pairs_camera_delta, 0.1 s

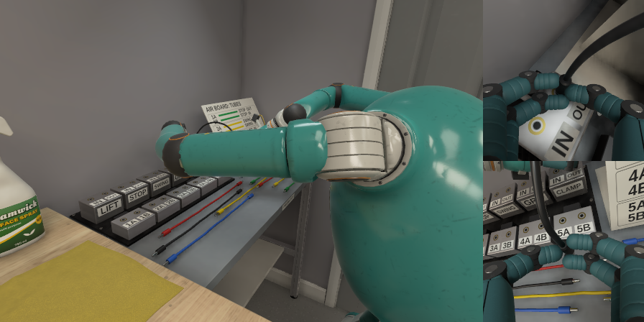R -12 -26 936, -76 49 43, 51 2 86, 1, tips 0 -10 130, 12 11 131, -12 6 130. L -195 -21 1075, 9 30 95, 99 -10 -6, 0, tips 0 10 129, 12 -11 131, -12 -1 128. Base. Camera 1262, 3 -94 -33

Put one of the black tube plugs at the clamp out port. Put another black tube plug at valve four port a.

R: position x=-1 y=+0 z=+0 grip=-1 thumb thumb_x=+0 thumb_y=+11 thumb_z=-8 index index_x=+0 index_y=-19 index_z=-16 middle middle_x=+0 middle_y=+5 middle_z=+4 | L: position x=-1 y=+3 z=+1 rotation rx=-0.4 ry=+0.0 rz=-0.1 thumb thumb_x=+0 thumb_y=+1 thumb_z=+0 index index_x=+0 index_y=+1 index_z=+0 middle middle_x=+0 middle_y=-1 middle_z=+1 | base forward=+0 left=+0 turn_left=+0.0
